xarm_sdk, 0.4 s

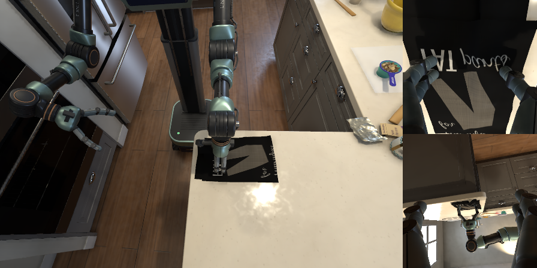R 550 -196 1028, 1 73 -68, -99 8 8, 126, tips 0 -75 145, 12 74 147, -12 74 147. L 608 243 934, 1 0 -100, -100 3 -1, 93, tips 0 54 146, 12 -56 147, -12 -56 147. Camera 859 242 1586, -47 -11 -88, -6 99 -9
right.set_servo_cartesian([550.0, -195.5, 1027.9, 173.5, 46.9, -99.5])
right.set_gripper_position(850)
right.move_thumb(0.0, -74.8, 145.1)
right.move_index(11.5, 73.7, 146.7)
right.move_middle(-11.5, 73.7, 146.7)
left.set_servo_cartesian([607.7, 243.2, 933.9, -179.6, -0.2, -91.6])
left.set_gripper_position(626)
left.move_thumb(0.0, 54.0, 145.7)
left.move_index(11.5, -55.6, 147.2)
left.move_middle(-11.5, -56.2, 147.4)

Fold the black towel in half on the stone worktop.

right.set_servo_cartesian([570.8, -162.8, 1025.2, 161.0, 50.6, -114.9])
right.move_thumb(0.0, -75.6, 145.0)
right.move_index(11.5, 73.6, 146.8)
right.move_middle(-11.5, 73.6, 146.8)
left.set_servo_cartesian([605.4, 243.6, 953.0, -179.2, -0.4, -91.6])
left.set_gripper_position(672)
left.move_thumb(0.0, 59.0, 144.7)
left.move_index(11.5, -57.6, 146.2)
left.move_middle(-11.5, -58.2, 146.3)
